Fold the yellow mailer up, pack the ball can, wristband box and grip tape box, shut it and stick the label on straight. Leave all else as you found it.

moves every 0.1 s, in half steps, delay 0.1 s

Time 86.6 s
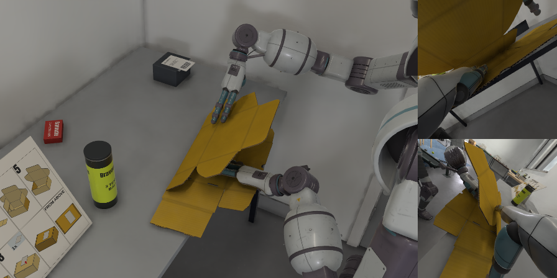C541 R530739570499600498457497410119t498468639i536679617m506690626e644707581 L533768494468593518583536458034t567371592i538323619m506310625e583748359

R512516496503508499500 Lt500500499m498517516
R512518496505506498500
R510520495505506498500
R511522493505506498500 Li499501502
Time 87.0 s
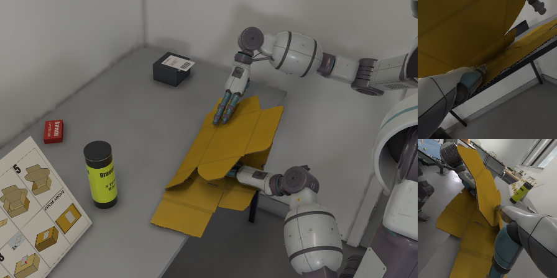C541 R533741570499600498451497413119t498468639i536681616m506690626e649709580 L533768494468593518583536458034t567371591i538323619m506310625e583748359

R513524494506506496500
R512524496508506496500 Lm498517517
R510526495508506496500 Li500501501
R508524495508504495500
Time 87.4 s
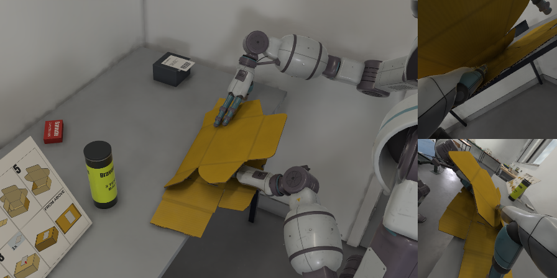C541 R536743569498600497445497416119t498468639i535683612m506690626e654710580 L534769494469593518583536458034t567371591i537322619m506310625e583748359

Li500501501m498518517
Li500502502
hold
hold
R489502502510494495500 Li500502502m498518517
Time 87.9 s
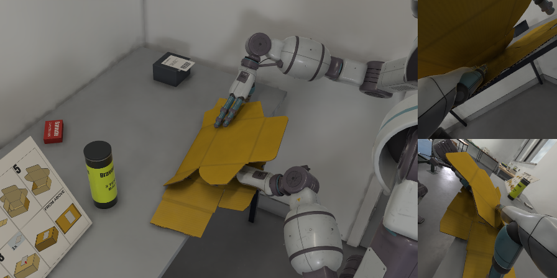C541 R537744568498600496444496417119t498468639i535683612m506691625e657710579 L534768494468593518583536458034t567371591i538322619m506310625e583748359

R479490505508490495500
R472480507508490496500
R470476506505490498500
R471478509505490498500
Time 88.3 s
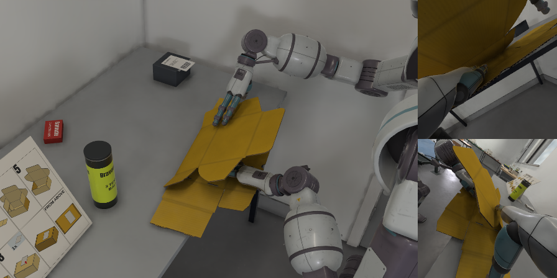C541 R534741569499600497447497415119t498468639i537680616m506690626e652709580 L533768494468593518583536458034t567371591i538323619m506310625e583748359

R468480512505490498500 Lt500500501
R466484511503490499500
R464484512503490499500 Lm498519517
R464484512501492498500
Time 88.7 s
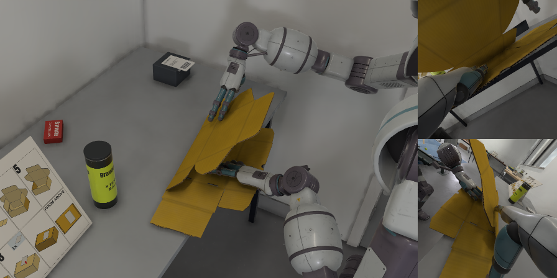C541 R528736571499600499454499411119t498468639i537678619m506690626e643707581 L533768494468593518583536458034t567371592i538323619m506310625e583748359

R464484512500492500500
R464488512500492500500 Lt500500499
R464490512502492501500
R462492512502494501500
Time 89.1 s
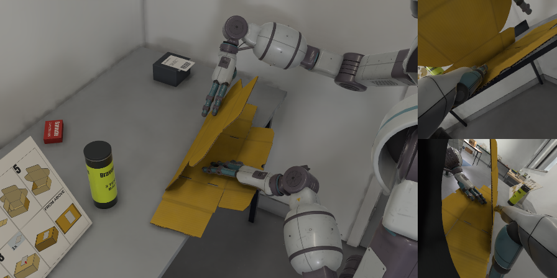C541 R521733574500600499459499409119t498468639i537678619m506690626e633704581 L533768494468593518583536458034t567371592i538323619m506311626e583748359

R461494514501494498500 Lt500499500
R461494514501494498500
R460494515502494501500 Lt499500500m498518518
R461496514502494501500 Lt499500500i500501502
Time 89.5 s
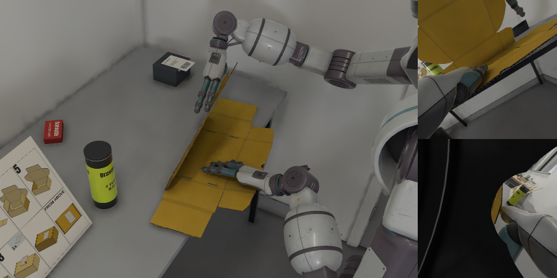C541 R513730576500600499464499407119t498468639i537678619m506690626e623701580 L533768494468593518583536458033t568370592i538323619m506311625e583748359

R462500512500494500500
R461504514500496500500 Lt502501500m498518517
R461506514502496501500 Lm498517517
R461506514 Li500502502m498517516
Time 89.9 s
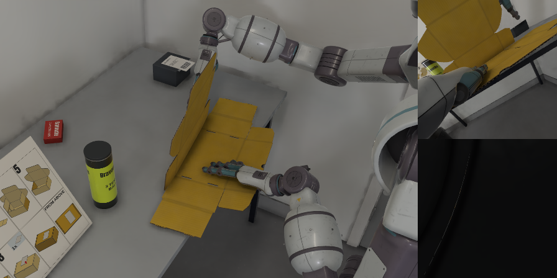C541 R505730579500600498467498406119t498468639i537678619m506690626e613698579 L534768494468593518583536458034t568370591i538322620m506310626e583748359

R461504514500498500500 Lt500500501
R463510514500498500500 Lt499500500m498516516
R463512514 Lt498500500i500501501m498518516
R462516512 Lt497499500
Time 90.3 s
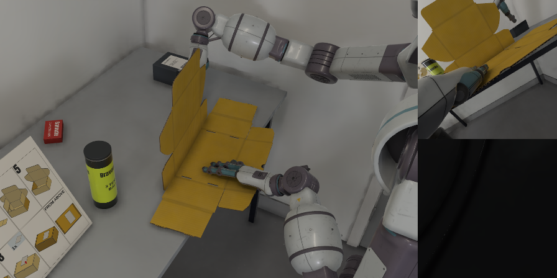C541 R497730582500600498469498405119t498468639i537678619m506690626e604694576 L534768494468593518583536458034t569371592i538323620m506310626e583748359

R464514510 Lt499500500m498518516
R476512506 Lm498518517
Li500502502
hold
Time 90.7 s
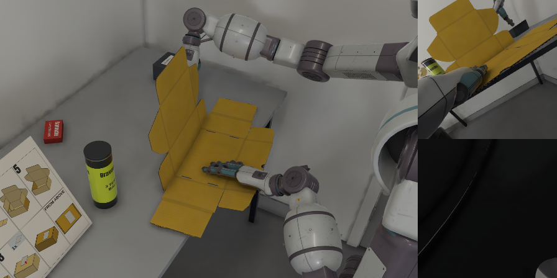C541 R491733584500600498469498405119t498468639i537678619m506690626e597691574 L533769494468593518583536458034t566370592i538322619m506310625e583748359

hold
hold
R495510513503500499500
R497516526503502499500 Lm499519518
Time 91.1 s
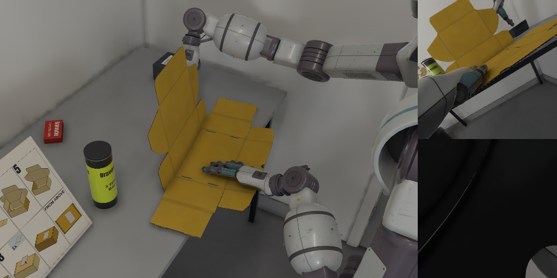C541 R491733584499600499469499405119t498468639i537678619m506690626e597691574 L533769494468593518583536458034t566371592i538323619m506310625e583748359

R497518531503502499500
R502518530
R503518527503502499500 Lm498519518
R506522525
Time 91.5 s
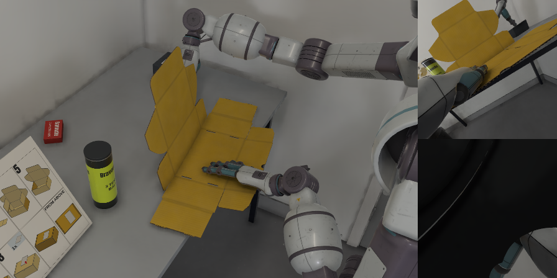C541 R491736589500600501469501405119t498468639i537678619m506690626e596689574 L533768494468593518583536458034t566371592i538323619m506310625e583748359

R508522524503502499500 Li499502503
R512522526503502499500
R515522524503502499500 Lm498519519
R513522524503502499500e516498510 Lt501499500i499501501
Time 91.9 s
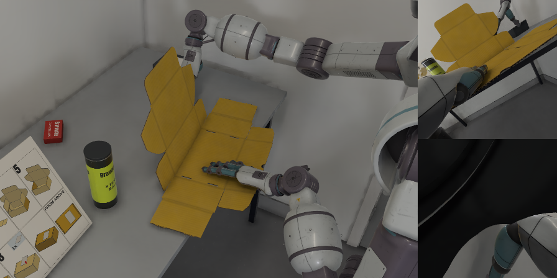C541 R494740595501600502467502406119t498468639i537678619m506690626e597689575 L533768494468593518583536458034t566371592i538322619m506310625e583748359

R513522522503502499500 Li499502502
R516522521503502499500 Li500502502m498518517
R519524518503502499500 Lm498517517
R519522518503502499500 Lt499500500
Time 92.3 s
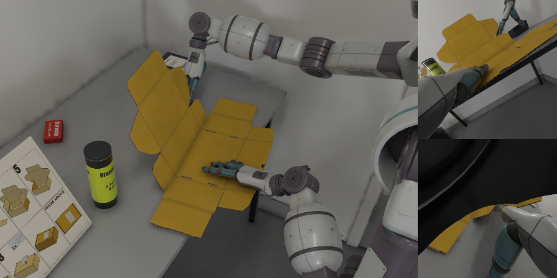C541 R498744599502600504466504406119t498468639i537678619m506690626e600689577 L534768494468593518583537458034t569371592i537323620m506310626e583748359

R522522516503502499500 Lt501500500m498517516
R523522513503502499500 Li500502502m498518517
R523520508503502499500 Lt504501500
R522520504 Lm498518516
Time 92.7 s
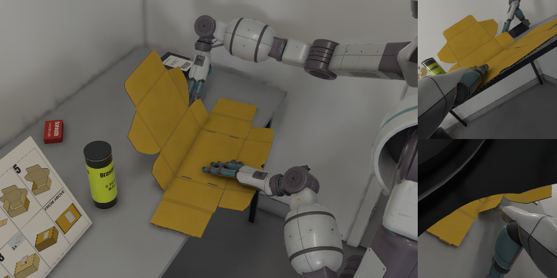C541 R503748602503600506464507407119t498468639i537678619m506690626e605692578 L534768494468593518583537458034t570371591i537323619m506310626e583748359

R526518499502502501500 Lt503501500
R529512496 Lt503501500m498519517
R532508495 Lt502501501
R532504495 Lt501501501
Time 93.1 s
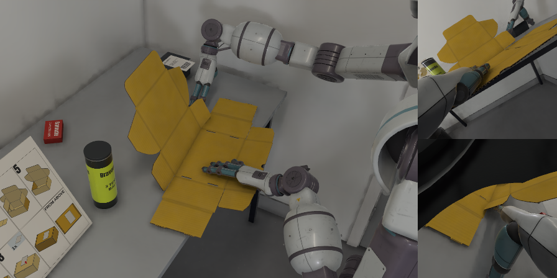C541 R508751602502600508463508408119t498468639i537678620m506690626e613696580 L533768494468593518583536458036t575373591i537323619m506310625e583748359

R531504492499500497500
R531502492
R529504489 Lt499500500
R528504487 Lt498499500
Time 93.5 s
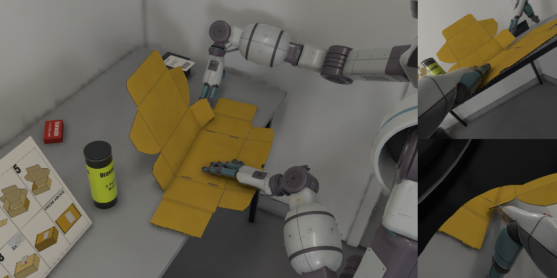C541 R516751600503600508462508408119t498468639i537677620m506690626e621698582 L533768494468593518583536458037t576374592i537323619m506310625e583748359

R527504484 Lt496499499
R524502481 Lt496498499
R523502478 Lm499519518
R520500475 Lt497499500
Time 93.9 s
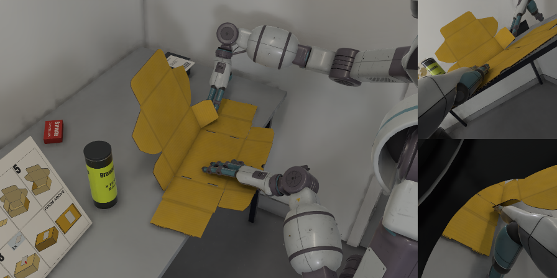C541 R522751597503600508462508408119t498468639i536677620m506690626e629701582 L533768494468593518583536458035t572372592i538323619m506310625e583748359

R518500473498500499500
R518502473498502499500
R517502472500504500500 Lt501500500
R515502471500504500500 Lm498520518
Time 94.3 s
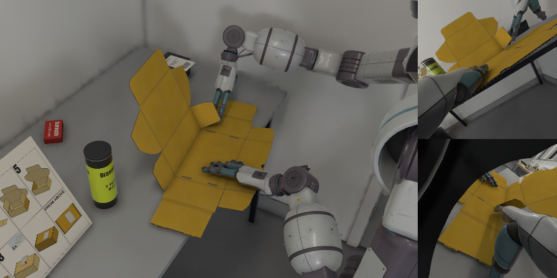C541 R527751591503600508461508408119t498468639i537677620m506690626e636703583 L533768494468593518583536458034t569371592i538323619m506310625e583748359

R517502472498504499500 Lt502501500
R518502473498506499500 Li500501502
R516502474498508499500e533502502 Lt501500500
R515502471498508499500
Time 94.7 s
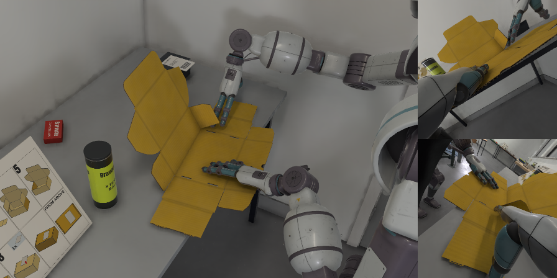C541 R531751585504600508457509410119t498468639i537677620m506688627e643705582 L533768494468593518583536458035t571372592i538323619m506310626e583748359

R513500471497508501500 Lt499500500i500501500m498519518
R511502470497510501500 Lt499500500i500501501
R506502470500512500500 Lt500501500i500500499
R501502468500512500500 Lt501500500i500502502m498520519
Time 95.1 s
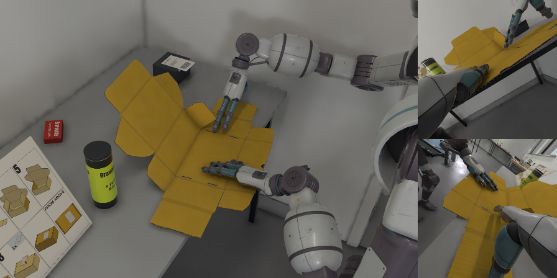C541 R534750579504600507451508413119t498468639i537677620m506689627e649706582 L533768494468593518583536458035t571371592i538322619m506310625e583748359

R499502468500512500500 Lt501500500
R497502467498514499500 Lt502500500
R495504466498514499500 Lt501500500
R490504469500514500500
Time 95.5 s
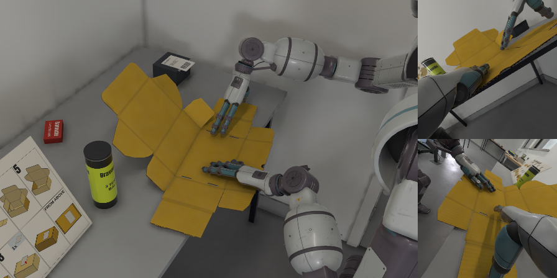C541 R534750571505600507443508418119t498468639i537677620m506690626e653708581 L533768494468593518583536458035t573372592i538323619m506310625e583748359

R485504471500512500500 Lt501500500
R481502476500510500500
R486502486498506499500
hold
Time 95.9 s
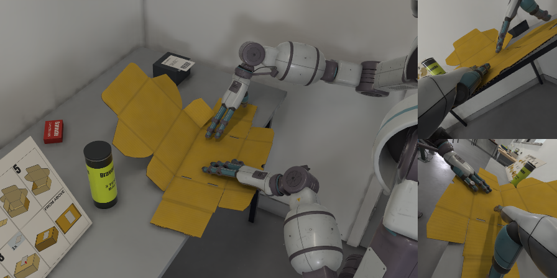C541 R532751565506600506435509424119t498468639i537677620m506690626e652710579 L533768494468593518583536458036t576373591i538323619m506310625e583748359

Lt497499501m498521519
Li500502503
hold
R499502504 L497524501t499500500 B500501500
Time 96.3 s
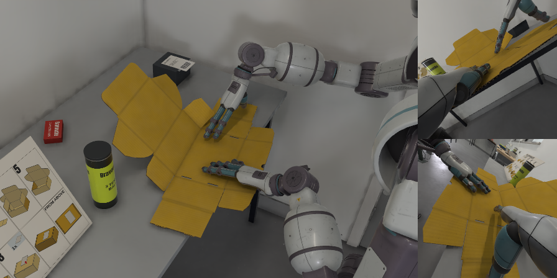C541 R532751565506600506435508425119t498468639i537677620m506690626e652710579 L533768494468593518583536458036t574373592i538323619m506310626e583748359

R501502509 L501524504t499500500i500502502 B500503500
R504502512 L503526510t497499500i500501501 B500506500
R505502515 L504526512m499520518 B500508500
R506502517 L505526515 B500510500
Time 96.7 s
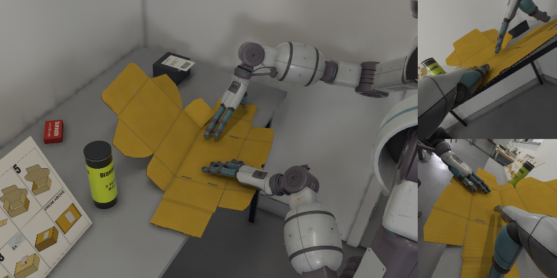C541 R532750565506600506435508425119t498468639i537677620m506690626e652710578 L533768495468593518583536458035t572372592i537323620m505311626e583749359

R507502522 L508524518 B500512500
R510502525 L509524522t500500499e495508537 B500513500
R511502528 L510526525 B500514500
R513502528 L512526526t501500499m499520518 B500515500
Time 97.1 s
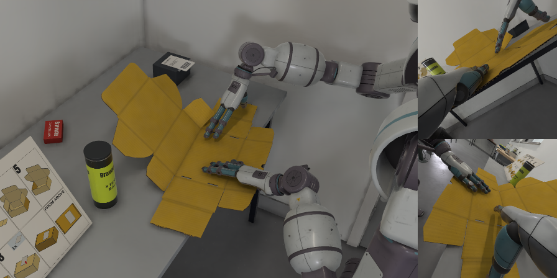C541 R532750565506600506435508425119t498468639i537677620m506690626e652709575 L533768494468593518583536458035t571372592i537323620m506311626e581750360

R513504528 L513524528 B500516500
R513502528 L511524528t502500500m500520518 B500516500
R511502528 L512524526i501502501e498506542 B500516500
R511502529 L512524526t500500501 B500515500
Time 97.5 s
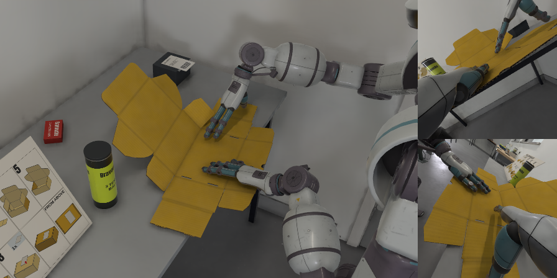C541 R532750565506600506435508425119t498468639i537677620m506690626e652707571 L533768494468593518583536458035t572372591i537323620m506310626e580752360

R511504528 L510524525 B500514500
R510504525 L511526523t500500501 B500512500
R510502521 L508524518i500500501 B500511500
R506502517 L507524515t501500500m499520519 B500509500
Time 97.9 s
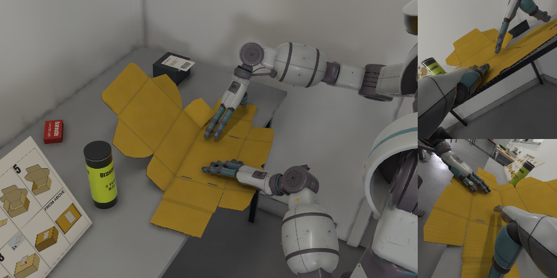C541 R532751565506600506435508425119t498468639i537677620m506690626e651705566 L533768494468593518583536458035t573372592i538323619m506310625e578753360

R503502514 L504524512t501500500i500501502 B500507500
R502502511 L502524507 B500505500
L499524504
Lt498499500i499502502
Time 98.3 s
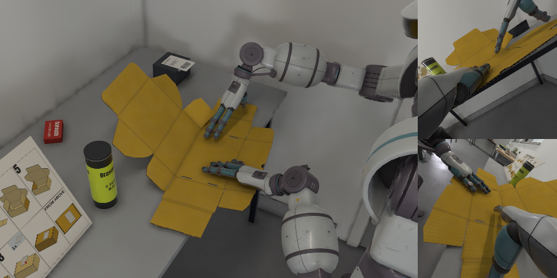C541 R532750565506600506435508425119t498468639i537677620m506690626e651704564 L533768494469593518583536458036t575373592i538323619m507310625e578753360

Lt497499500
Lt496499500
Lt498499500m499521519
Lt499500500
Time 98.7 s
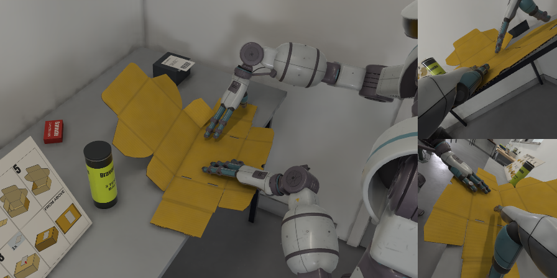C541 R532750565506600506435508425119t498468639i537677620m506690626e651704564 L533768494468593518583536458035t572372592i538323619m506310626e578753360

hold
hold
R517500512490510498500 L497502501500500500500
R537496522482518498500 Lt499499500
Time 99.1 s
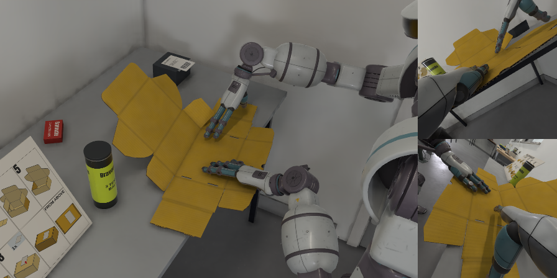C541 R532750565506600505434508425119t498468639i537677620m506690626e651704564 L533768494467593518583537458034t570372592i537324620m506312627e578753360

R549492529478522496500 Lt501500500i500499499
R549492529478522496500 Lm500515512
R543496528478524496500 Lm501514511
R535496528478524496500 Lt501500499m501513510
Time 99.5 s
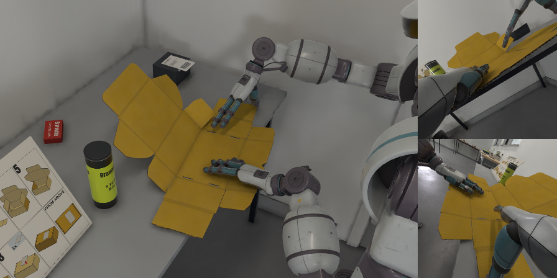C541 R542748570507599488423498436119t498468639i537677620m506690626e660703564 L533767495465591520582540459031t571372592i537323620m505318634e578753359

R530496530478522496500 Lm501511509
R526494533478522496500 Lm501509508
R520494533479522494500 Lm501507506
R514492533479522494500 Lm501506506
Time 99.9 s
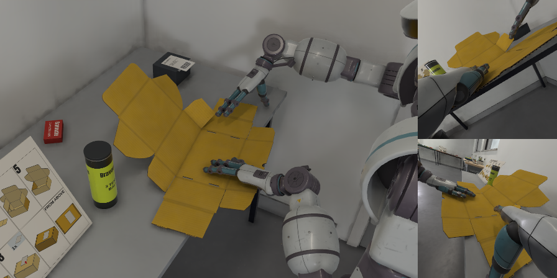C541 R548747576506595471413491452119t498468639i537677620m506690626e667702564 L533767495465592520582540459031t572372591i537323620m506317633e578753359

R505492534478522496500 Lt500500501
R497494531478522496500 Lm501506505
R488494528478522496500 Lm501505505
R478494524478522496500 Lm501505504
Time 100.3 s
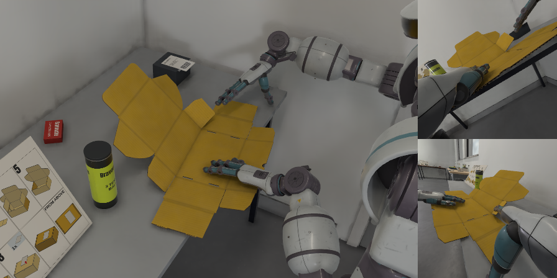C541 R549744582503589455406487468119t498468639i537677620m506690626e668702563 L533767495466592519582539459032t573372592i537323620m506316631e578753359

R473494522478522496500 Lm501503503
R467494520481524495500 Lm501502502
R462494518481524495500
R458492515480522497500 Lm500501502
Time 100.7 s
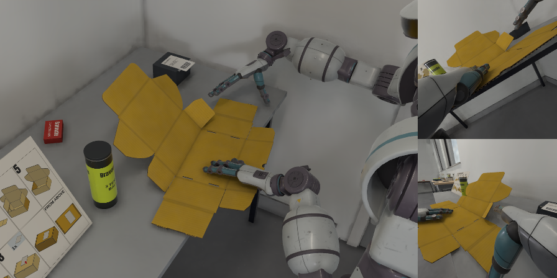C541 R542742586496581441402486487119t498468639i537677620m506690626e663704563 L533768494466592519582539459033t573372592i537323620m506314630e578753360

R454492511477522498500 Lm500501501
R450492508478524496500 Lm500501501
R447492504480524497500
R445490504480524497500 Lm500501501
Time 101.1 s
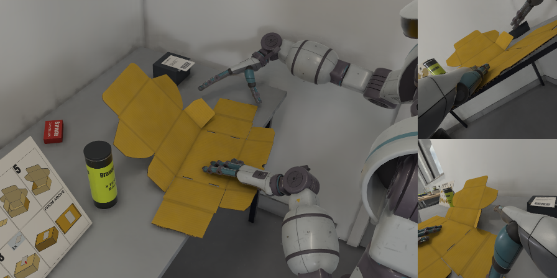C541 R532740588487570430401488506119t498468639i537677620m506690626e656707561 L533768495467592519583538458034t573372592i537323620m507312628e578753360

R442490500480522497500e474508495
R441490500480522497500 Lt499500500m500501501
R437488498480524497500 Lm500501501
R436490496480524497500
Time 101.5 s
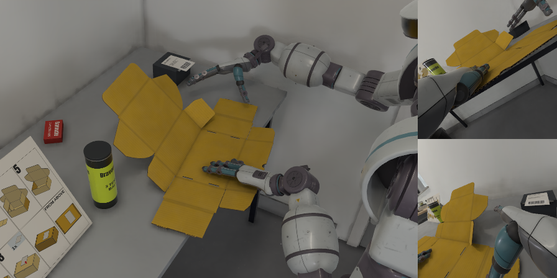C541 R519737588477559422403493524119t498468639i537677620m506690626e650709560 L533768494467593518583538458034t572372592i537323620m507311626e578753360

R435488498480524497500
R440488502482522498500
R463494502487514500500 Lt499500500
R485498499496506501500
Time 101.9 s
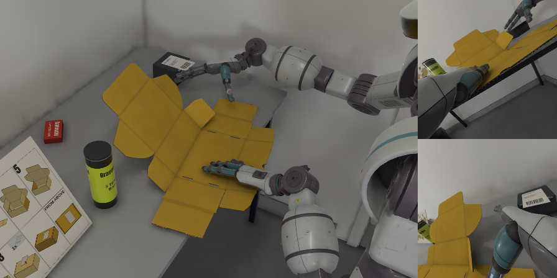C541 R506733587466547419408500539119t498468639i537677620m506690626e643712558 L533768494467593518583537458035t572372592i537323620m507311626e578753360

Lt499500500
Lt502500500m499501502
hold
Lt501500500
